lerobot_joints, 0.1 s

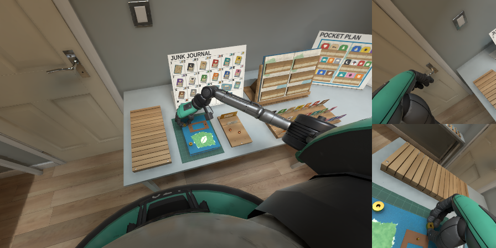R joints 36 39 -53 87 79 -59 -53, 450 -109 19, 0 -1 -100, 18 98 -1, 7, tips 14 36 123, 24 60 125, 6 57 124, -10 40 58, -21 40 53. L joints 104 70 -57 116 86 -102 43, 406 274 507, 0 0 -100, -100 0 0, 96, tips 15 12 123, 21 -106 124, 4 -106 125, -13 -107 122, -28 -104 102. Torso joints 359. Base. Head -14 54. Camera 82 -18 579, 54 -14 -83, -25 -97 1
{"right_j1.pos": 36.5, "right_j2.pos": 38.8, "right_j3.pos": -53.1, "right_j4.pos": 86.8, "right_j5.pos": 78.9, "right_j6.pos": -59.1, "right_j7.pos": -53.0, "right_grip.pos": 8, "right_thumb_x.pos": 13.7, "right_thumb_y.pos": 36.1, "right_thumb_z.pos": 123.0, "right_index_x.pos": 23.7, "right_index_y.pos": 59.6, "right_index_z.pos": 124.8, "right_middle_x.pos": 6.1, "right_middle_y.pos": 57.4, "right_middle_z.pos": 123.6, "right_ring_x.pos": -9.5, "right_ring_y.pos": 40.2, "right_ring_z.pos": 58.2, "right_little_x.pos": -21.3, "right_little_y.pos": 40.3, "right_little_z.pos": 52.7, "left_j1.pos": 103.6, "left_j2.pos": 69.9, "left_j3.pos": -57.5, "left_j4.pos": 115.7, "left_j5.pos": 86.2, "left_j6.pos": -101.6, "left_j7.pos": 43.0, "left_grip.pos": 100, "left_thumb_x.pos": 15.1, "left_thumb_y.pos": 12.0, "left_thumb_z.pos": 123.1, "left_index_x.pos": 21.1, "left_index_y.pos": -105.7, "left_index_z.pos": 124.2, "left_middle_x.pos": 4.0, "left_middle_y.pos": -106.2, "left_middle_z.pos": 125.3, "left_ring_x.pos": -12.5, "left_ring_y.pos": -106.9, "left_ring_z.pos": 121.5, "left_little_x.pos": -28.1, "left_little_y.pos": -104.4, "left_little_z.pos": 102.2, "t1.pos": 359.0, "forward.pos": 0.0, "left.pos": 0.0, "turn_left.pos": 0.0, "pan.pos": -14.2, "tilt.pos": 54.3}

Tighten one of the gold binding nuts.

{"right_j1.pos": 27.9, "right_j2.pos": 41.3, "right_j3.pos": -49.1, "right_j4.pos": 97.4, "right_j5.pos": 57.4, "right_j6.pos": -50.4, "right_j7.pos": -18.5, "right_grip.pos": 0, "right_thumb_x.pos": 17.7, "right_thumb_y.pos": 50.1, "right_thumb_z.pos": 118.0, "right_index_x.pos": 21.7, "right_index_y.pos": 52.6, "right_index_z.pos": 121.8, "right_middle_x.pos": 5.9, "right_middle_y.pos": 51.7, "right_middle_z.pos": 121.2, "right_ring_x.pos": -9.5, "right_ring_y.pos": 41.2, "right_ring_z.pos": 56.2, "right_little_x.pos": -21.2, "right_little_y.pos": 41.0, "right_little_z.pos": 51.3, "left_j1.pos": 103.5, "left_j2.pos": 69.9, "left_j3.pos": -57.5, "left_j4.pos": 115.6, "left_j5.pos": 86.1, "left_j6.pos": -101.5, "left_j7.pos": 42.9, "left_grip.pos": 100, "left_thumb_x.pos": 15.1, "left_thumb_y.pos": 12.0, "left_thumb_z.pos": 123.1, "left_index_x.pos": 21.1, "left_index_y.pos": -105.7, "left_index_z.pos": 124.2, "left_middle_x.pos": 4.0, "left_middle_y.pos": -106.2, "left_middle_z.pos": 125.3, "left_ring_x.pos": -12.5, "left_ring_y.pos": -106.9, "left_ring_z.pos": 121.5, "left_little_x.pos": -28.1, "left_little_y.pos": -104.4, "left_little_z.pos": 102.2, "t1.pos": 358.9, "forward.pos": -0.1, "left.pos": 0.0, "turn_left.pos": 0.0, "pan.pos": -14.2, "tilt.pos": 54.3}
